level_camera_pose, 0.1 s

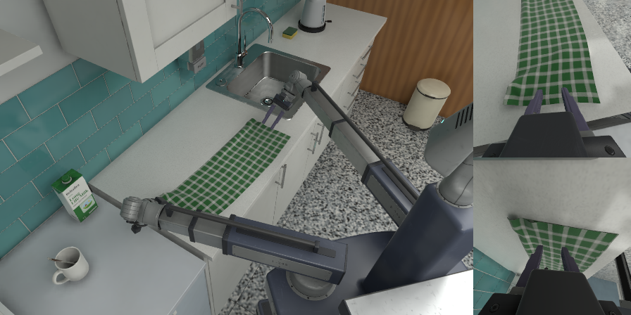R 146 1074 1186, -50 79 -36, 76 20 -62, 36. L -225 1072 716, 39 78 50, 77 3 -64, 37. Camera 1123, 0 74 67, 100 0 0
R537769547450579464576520438036 L444768429539578550577503436037

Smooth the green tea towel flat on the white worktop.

R544770541462581456582507443036 L452769422538580546575502434037
